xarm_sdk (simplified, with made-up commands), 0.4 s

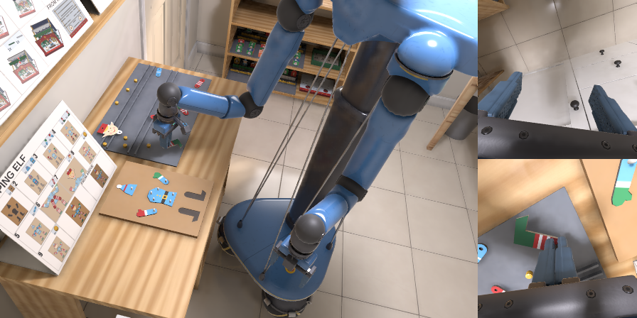R 474 -311 62, 5 -2 -100, 90 43 3, 5. L 407 303 53, 3 1 -100, -26 97 0, 94. Base. Camera 964 578 1120, -47 -49 -74, -80 58 13
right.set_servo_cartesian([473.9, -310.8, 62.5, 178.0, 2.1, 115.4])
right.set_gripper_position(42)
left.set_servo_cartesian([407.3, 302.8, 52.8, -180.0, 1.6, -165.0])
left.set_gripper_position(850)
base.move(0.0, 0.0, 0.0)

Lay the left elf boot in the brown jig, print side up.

right.set_servo_cartesian([502.7, -217.1, 64.8, 177.9, 0.6, 97.8])
right.set_gripper_position(4)
left.set_servo_cartesian([407.5, 303.0, 52.6, -180.0, 1.6, -165.0])
base.move(-0.1, -0.1, 0.0)
